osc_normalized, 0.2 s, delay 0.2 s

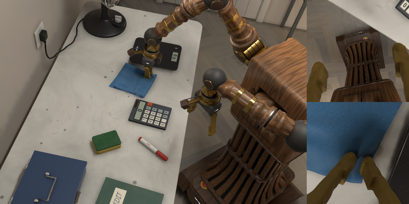R 364 -456 757, 0 0 -100, -79 -62 0, 9. L 425 -62 920, 0 0 -100, 0 -100 0, 100. Camera 1096 444 1965, -42 -48 -77, -82 56 10

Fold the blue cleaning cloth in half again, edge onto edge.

[-0.001, -0.001, 0.010, 0.000, 0.000, 0.000, 0.63, 0.000, 0.000, 0.000, 0.000, 0.000, 0.000, -1.00]
